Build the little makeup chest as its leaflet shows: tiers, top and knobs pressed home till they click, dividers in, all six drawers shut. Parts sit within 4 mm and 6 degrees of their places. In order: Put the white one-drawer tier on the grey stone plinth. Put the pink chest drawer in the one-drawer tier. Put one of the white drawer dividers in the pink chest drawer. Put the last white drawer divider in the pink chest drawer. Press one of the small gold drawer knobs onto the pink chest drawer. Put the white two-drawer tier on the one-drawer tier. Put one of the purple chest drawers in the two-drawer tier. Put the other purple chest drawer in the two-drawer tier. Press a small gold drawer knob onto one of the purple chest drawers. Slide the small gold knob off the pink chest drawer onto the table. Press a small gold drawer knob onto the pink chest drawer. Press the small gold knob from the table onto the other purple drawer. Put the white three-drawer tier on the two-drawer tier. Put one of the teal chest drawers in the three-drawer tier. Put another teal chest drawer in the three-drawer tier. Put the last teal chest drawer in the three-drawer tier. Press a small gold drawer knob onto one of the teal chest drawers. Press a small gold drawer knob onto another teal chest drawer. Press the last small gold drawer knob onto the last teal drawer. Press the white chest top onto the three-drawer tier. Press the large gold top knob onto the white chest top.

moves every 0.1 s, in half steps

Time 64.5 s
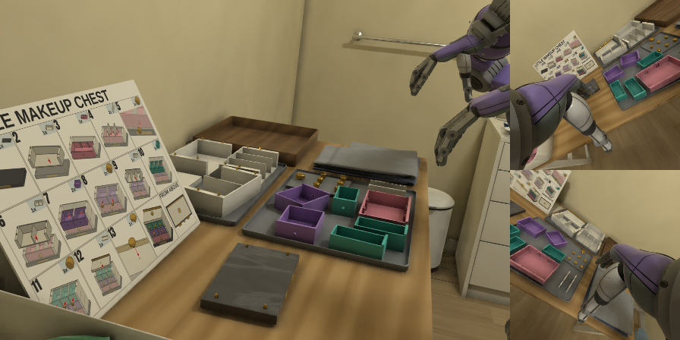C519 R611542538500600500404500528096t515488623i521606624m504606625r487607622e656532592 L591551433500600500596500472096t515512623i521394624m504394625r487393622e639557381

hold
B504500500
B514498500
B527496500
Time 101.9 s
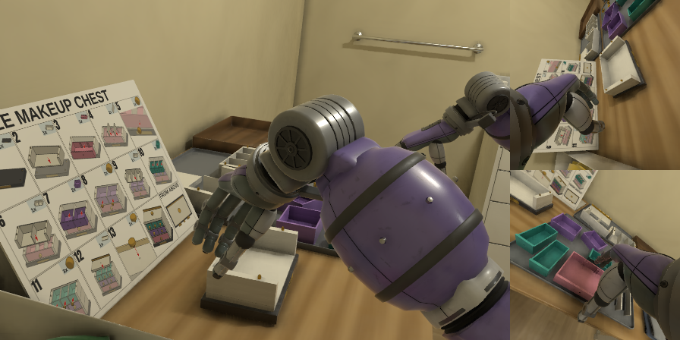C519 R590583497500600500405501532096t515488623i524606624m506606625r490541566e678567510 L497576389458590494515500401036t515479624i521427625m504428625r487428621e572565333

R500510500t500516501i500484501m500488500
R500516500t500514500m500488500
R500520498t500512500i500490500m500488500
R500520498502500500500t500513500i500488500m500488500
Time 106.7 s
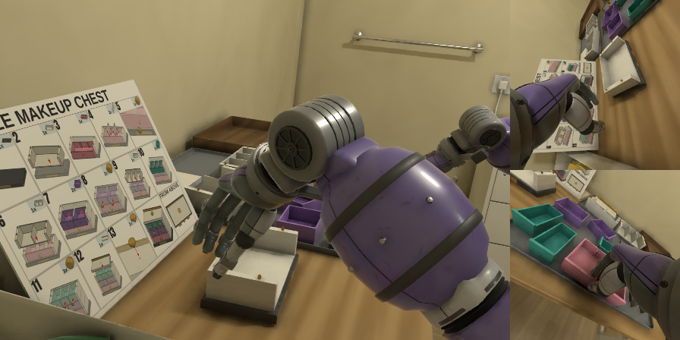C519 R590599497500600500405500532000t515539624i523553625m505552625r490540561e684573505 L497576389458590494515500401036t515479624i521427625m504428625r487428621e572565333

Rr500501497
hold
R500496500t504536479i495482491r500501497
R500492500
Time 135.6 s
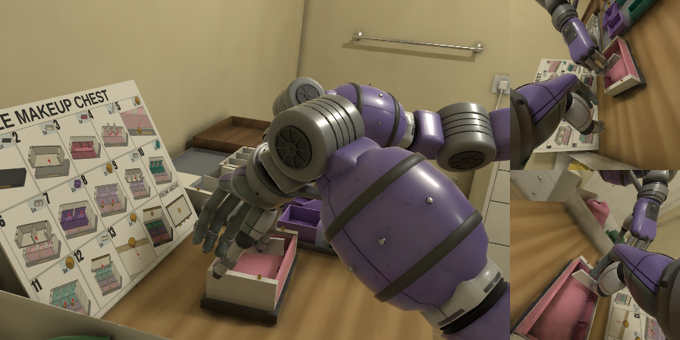C519 R509585421473596497485492401000t513540623i526552625m505554625r490543555e593549458 L497575389458590494515500401036t515479624i521427625m504428625r487428621e572565333

R500502502495506503500
R502502500495508503500
R502500500495508503500
R501502502495508503500t506526488
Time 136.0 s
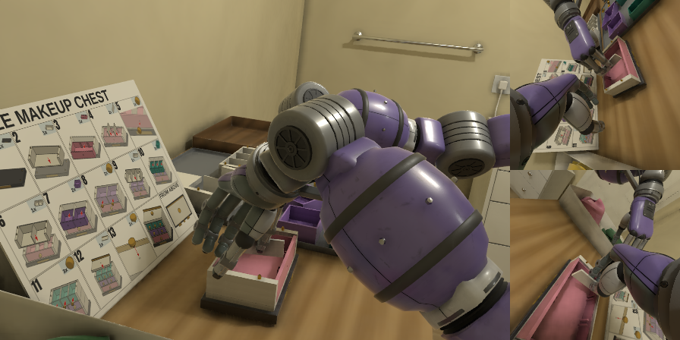C519 R509585421471596495480489403000t513540623i526552625m506554625r490543555e595553462 L497575389458590494515500401036t515479624i521427625m504428625r487428621e572565333

R500502502495508505500
R500504502495508505500
R500502502495506503500
R500502500497506503500t507526488m500486492
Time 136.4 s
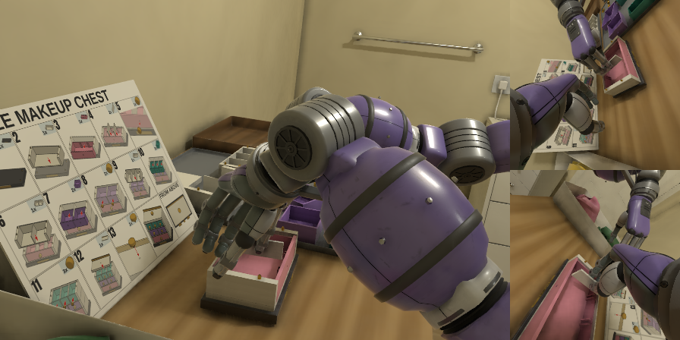C519 R509585422468594493475485404000t514540624i526552625m506554625r490543555e597557464 L497575389458590494515500401036t515479624i521427625m504428625r487428621e572565333

R500502500497504503500
hold
Rm496485491
hold
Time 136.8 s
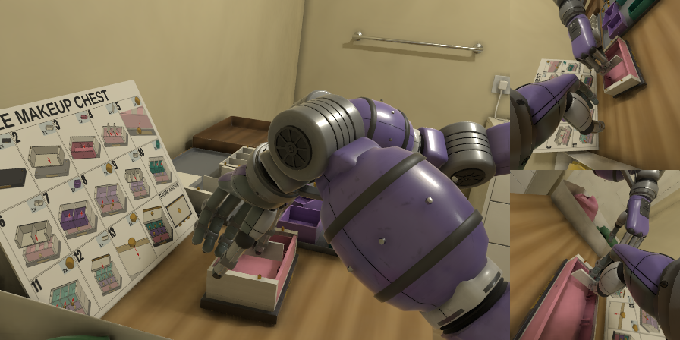C519 R508586422466594493474484405000t515540624i526552625m505553625r490543555e598558465 L497575389458590494515500401036t515479624i521427625m504428625r487428621e572565333

hold
R500500498500502500500t508526488i494486494m501487493
R500500498502504500500
R500502500502504500500
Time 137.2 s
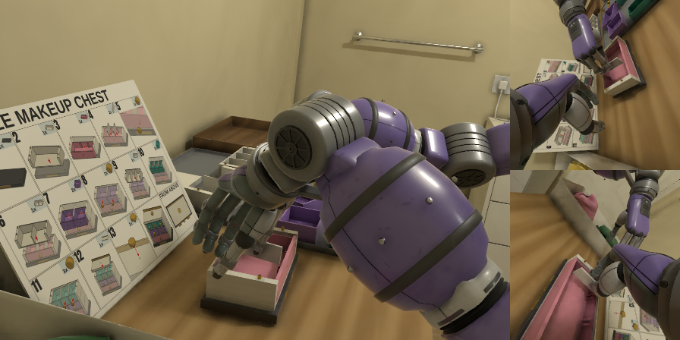C519 R508586421466594494472484405000t515540624i524553626m505552625r490543555e598558465 L497575389458590494515500401036t515479624i521427625m504428625r487428621e572565333

R498504500t507526488i496483492
R499508498500502500500
R500508498
R500508500
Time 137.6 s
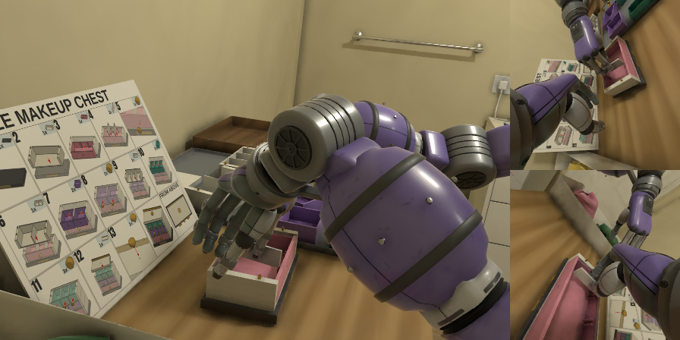C519 R508587421466594495471484406000t515539624i524553626m505552625r490543555e598559465 L497575389458590494515500401036t515479624i521427625m504428625r487428621e572565333

hold
R500502500
hold
hold
Rt506523490i496485494m500490495
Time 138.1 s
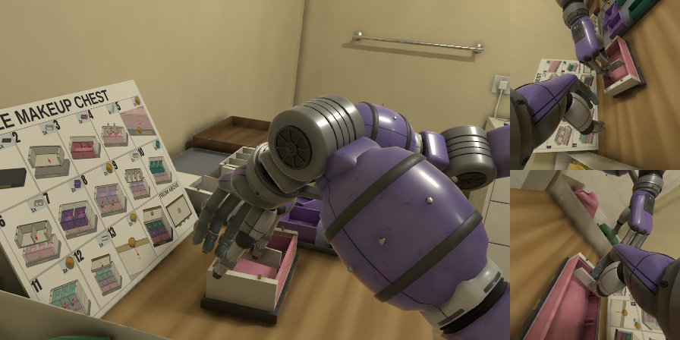C519 R508588421466594495471484406000t515539624i524553626m505552625r490543555e598560465 L497575389458590494515500401036t515479624i521427625m504428625r487428621e572565333

R500500500502498499500t505518493i497488495m500493496
R500500500502496499500t505514495i497489496m501495497
R498498500502494499500t504511496i498491496m501496498
R500498500503494497500t504510497i498492497
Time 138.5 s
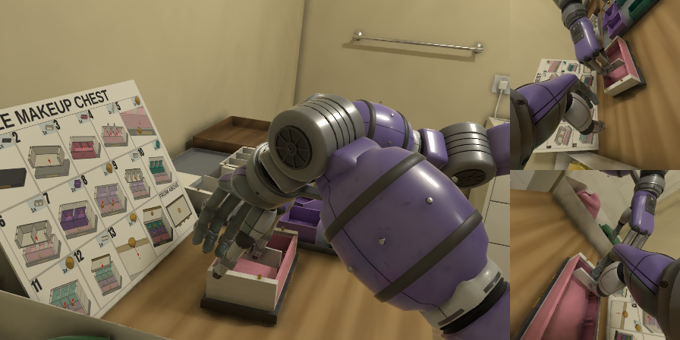C519 R508587421467594495474486404000t516539624i524553626m507553625r490543555e597558464 L497575389458590494515500401036t515479624i521427625m504428625r487428621e572565333

R500498500503494497500t503508497m499496498
R498500500502496499500t503508498i498493498
R498500500502496499500t503507498i498494498m500497499
R500502500503494497500m500498499r500500501
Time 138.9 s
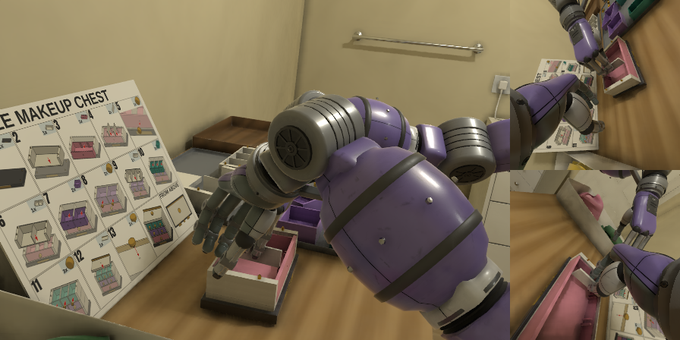C519 R508587421469595496477488403000t516538624i524553626m506553625r490543555e596556462 L497575389458590494515500401036t515479624i521427625m504428625r487428621e572565333

R500500500503494497500t503507498
R498498500i499495498r500499501
R498500500502498499500r500499501
Rr500499501
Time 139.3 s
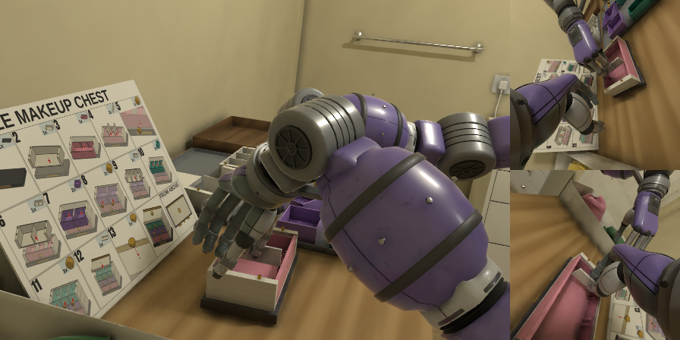C519 R508587421471596497480490403000t516538624i524553626m506553625r490542557e595553461 L497575389458590494515500401036t515479624i521427625m504428625r487428621e572565333

Rt502506498
R500500500
Rr500500501
hold
hold
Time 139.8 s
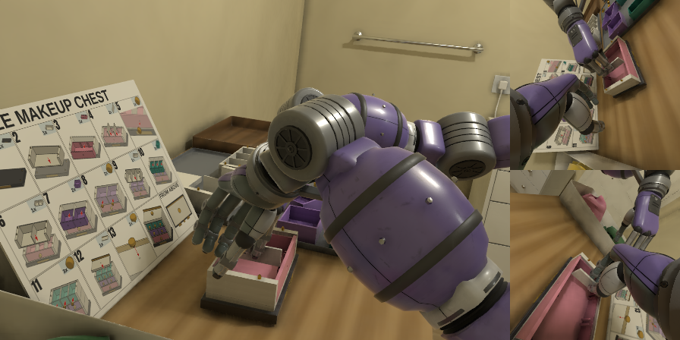C519 R508587421471596497480490403000t516538624i524553626m506553625r490542558e595553460 L497575389458590494515500401036t515479624i521427625m504428625r487428621e572565333

R500504500
R500510502
R500512500
R500512500
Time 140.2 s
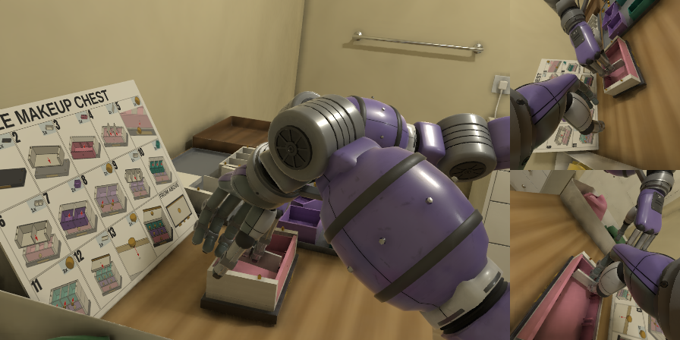C519 R508589421471596497480490403000t516538624i524553626m506553625r490542558e595554460 L497575389458590494515500401036t515479624i521427625m504428625r487428621e572565333

hold
hold
hold
R500500498500500498500
R499498498501502494500t500506499m500499500
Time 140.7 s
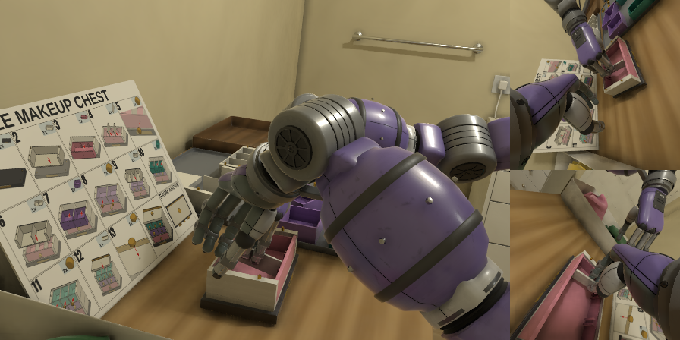C519 R508590421471596497480491403000t516538624i524553626m506553625r490542558e595554460 L497575389458590494515500401036t515479624i521427625m504428625r487428621e572565333

R501496496500502492500
R503498497498500491500
R500500498498500491500
R500502498500500492500
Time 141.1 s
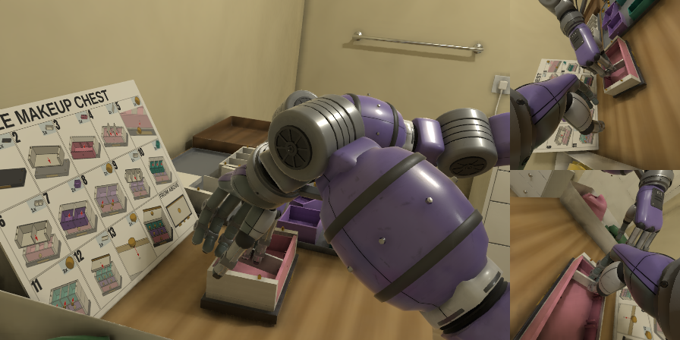C519 R508589421477597496478491403000t516538625i524553626m506553625r490542558e593550457 L497575389458590494515500401036t515479624i521427625m504428625r487428621e572565333

R500504498499500494500e496480493
R500508500t501506498i499496498
R500510502499500498500
R500510500499500496500
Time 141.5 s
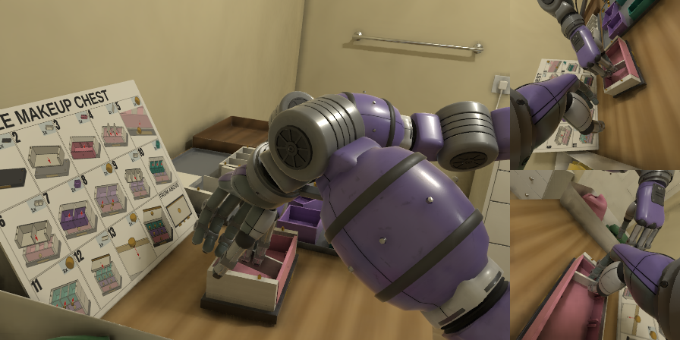C519 R509591421480598496478491403000t515538625i524553626m506554625r490542558e592548456 L497575389458590494515500401036t515479624i521427625m504428625r487428621e572565333

Rt501507498m500498499
Rt501506498
hold
hold
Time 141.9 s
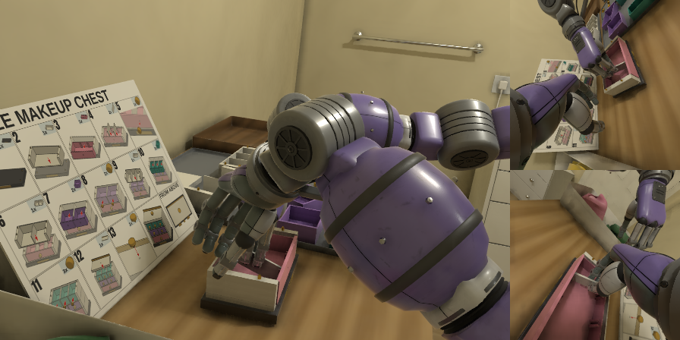C519 R509591421482598496478492403000t515538624i524553626m506554625r490542558e592547455 L497576389458590494515500401036t515479624i521427625m504428625r487428621e572565333

R500492500e499490504
R498484500
R498480500
R500482500
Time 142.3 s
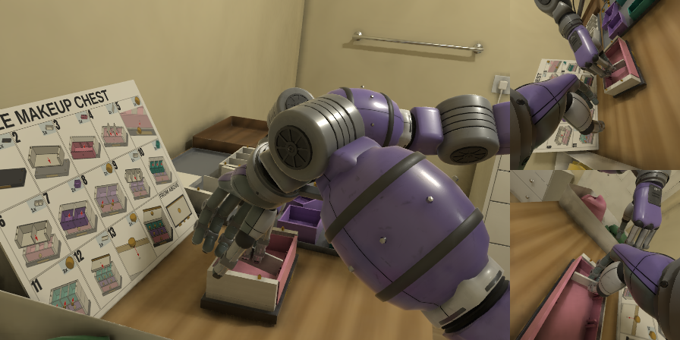C519 R508589421482598496478492403000t515538624i524553625m506554625r490542558e591545455 L497575389458590494515500401036t515479624i521427625m504428625r487428621e572565333

R500482502
R502482500e501492515
R504484501501500504500
R506486499501500506500i500497499
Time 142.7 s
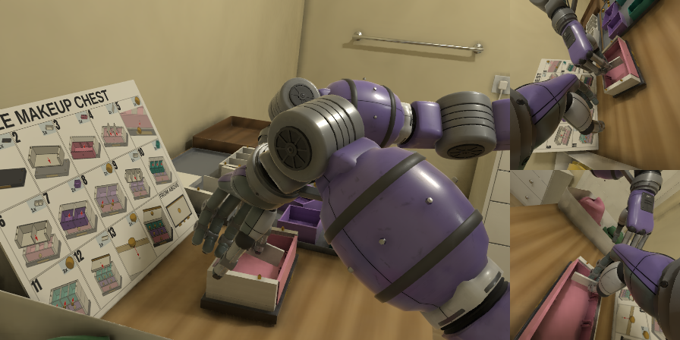C519 R509585421480598496478492403000t515538624i524553625m506554625r490542558e592544458 L497576389458591494515500401036t515479624i521427625m504428625r487428621e572565333

R509488498500500508500
R511488498500500508500
R511488498500500510500
R511490498500500510500
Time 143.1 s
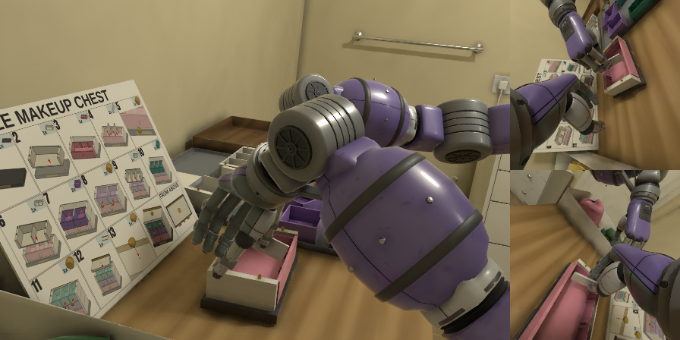C519 R510582420474597497478491403000t515538624i524553625m506554625r490542558e595548465 L497575389458590494515500401036t515479624i521427625m504428625r487428621e572565333

R511496498501500506500
R509502498
R504506499
R502508500
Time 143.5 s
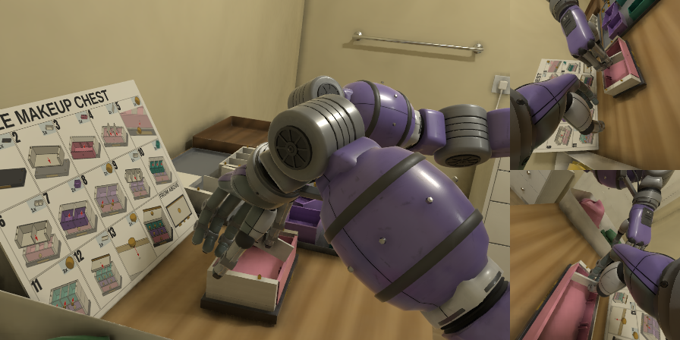C519 R512582420471596497479491403000t515538624i524553625m506554625r490542558e596550468 L497575389458590494515500401036t515479624i521427625m504428625r487428621e572565333

R498508500
R496506501
R496506501
R496508501
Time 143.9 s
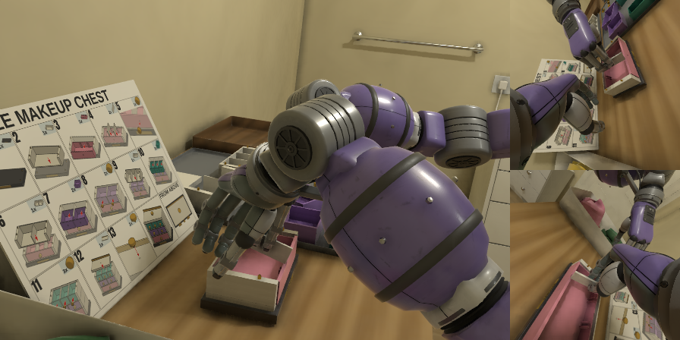C519 R511584420471596497479490403000t515538624i524553625m506554626r490542558e596551467 L497575389458590494515500401036t515479624i521427625m504428625r487428621e572565333

R496508501
R497508503
R497510503
R496510501
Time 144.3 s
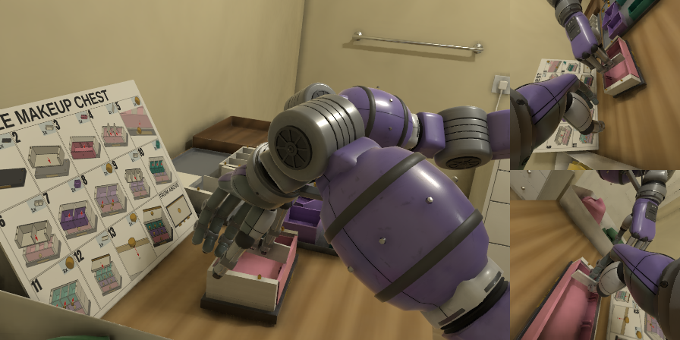C519 R511585421471596497479490403001t515538624i524553625m506554626r490542558e596551467 L497575389458590494515500401036t515479624i521427625m504428625r487428621e572565333

R496510501
R496508501
hold
R498502500500500502500
